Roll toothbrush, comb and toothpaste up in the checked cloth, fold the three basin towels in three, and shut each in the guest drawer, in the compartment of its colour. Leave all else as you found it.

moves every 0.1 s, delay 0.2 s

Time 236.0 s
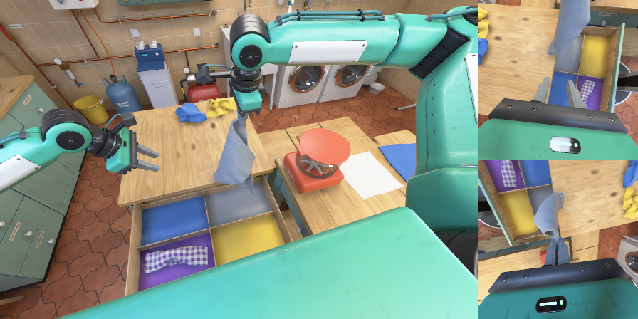C551 R503589355495598517472482594003e599535343 L440612336544585528527517405036e350578255

hold
hold
R501499499500504500500 L502499499501499499504
R500498499500508500500 L503500500501498498500
R500497500499513501500 L504500500501497498500
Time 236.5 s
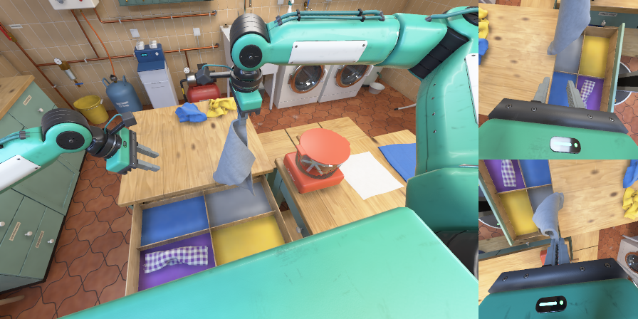C551 R503589355495598517473482595003e599535343 L440612336544585528528517405036e350578255

R500497500499517501500 L506500500502496497500
R500497500499519501500 L507500500503496497500
R500496500499519500500 L507500500503496496500
R500496500499519500500 L506500500502496496500
R500497499499519501500e494495501 L506500500502496496500
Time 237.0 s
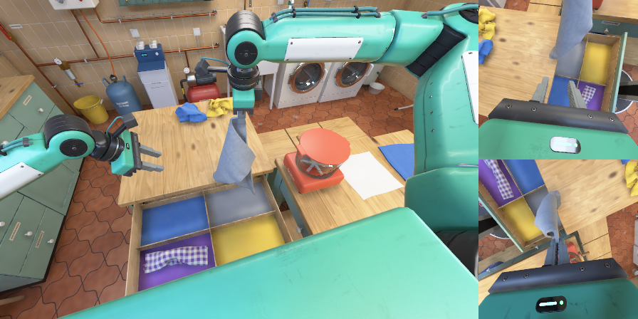C551 R503588356499599516501484599003e597534344 L443612336546582534534519408040e350579254

R500497499499519501500 L506500500502496497500
R500497500499519501500 L507500500503495497500
R500497500499519501500 L507500500503495497500
R500497500499519500500 L506500501502496496500
R500497499499518500500 L506501501502496496500
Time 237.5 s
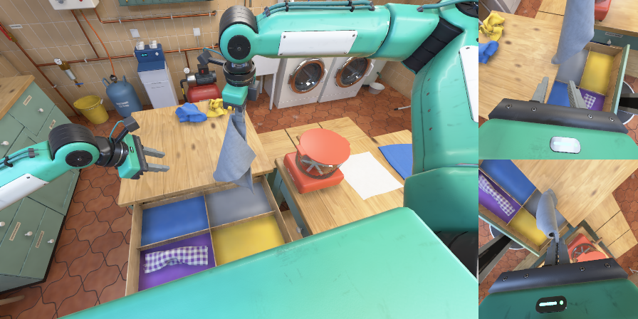C551 R503587356503599514535486593003e594532345 L446613337549577542543520412040e350582253

R500496499499518501500e495495500 L506501500503496496500
R500496499499519501500e496495500 L507500499503496497500
R500496499499519501500e495498501 L507499499502496497500
R500497500499519501500e495498501 L506500500502496497500
R500497500499519501500 L506500501502495496500
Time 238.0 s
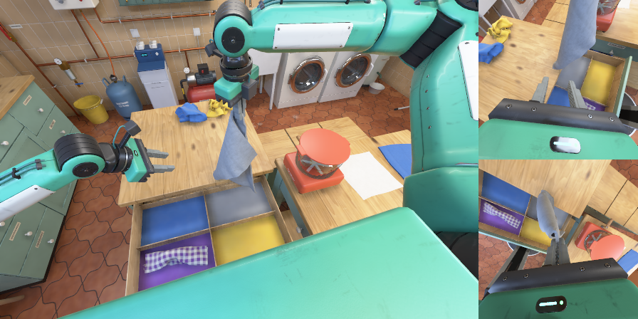C551 R503585356507599510565488575003e592530345 L449613338550572548551521417040e350585252

R500497500499519501500 L506500500503495496500
R500497499499519500500 L506500500503496497500
R499496499499518500500 L506500500502496497500
R499496499499518501500 L506501500502496496500
R500497500499519501500e498496499 L507501500503496496500
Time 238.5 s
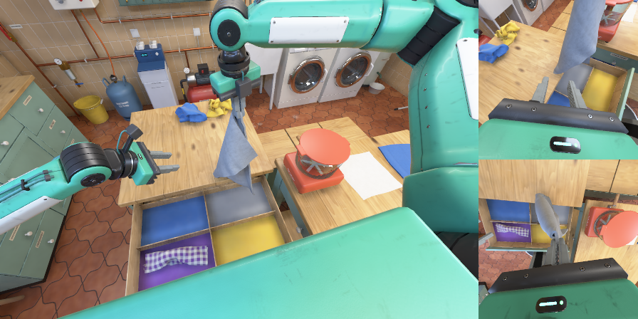C551 R502584356509599505587490548003e590529345 L452614339550566556559520422040e351589251

R500498501500519501500 L509500500503496497500
R499498502500519501500 L510500501502496497500
R498499503500519501500 L510501502502495497500
R498499503501519501500 L510501502502495497500
R498499503501519501500 L510500501502496496500
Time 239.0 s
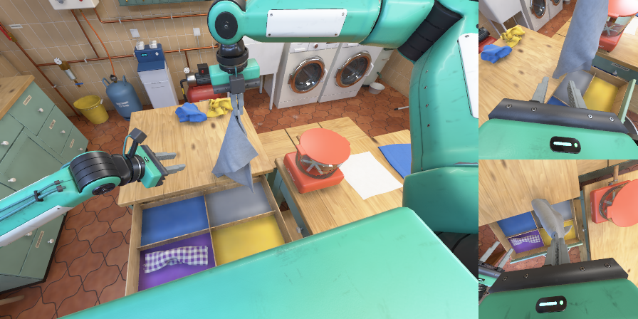C551 R501583358508600501599492515003e589527345 L456614339550561562566519428040e353594251

R499499503501519502500 L509500501503496496500
R499499502501518502500 L510500500503496497500
R499499502501518501500e497496500 L510499501503496497500e508511504
R498498503501519501500 L510500501502495496500
R498498503501519501500 L509501501502495496500
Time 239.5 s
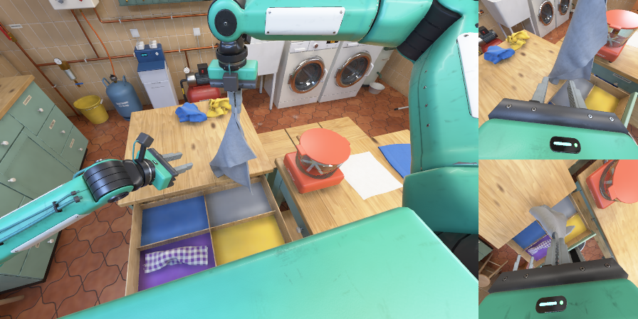C551 R500583359506600500598494480003e589527345 L461615341548554569573518434040e357602252

R498499503500519501500 L509501501502496497500
R498499503500519501500 L510500502503496497500
R498499503501519501500 L511500501503496496500
R498498503501518501500e498495499 L510500501502496496500
R498498503501518501500 L509499501502495497500
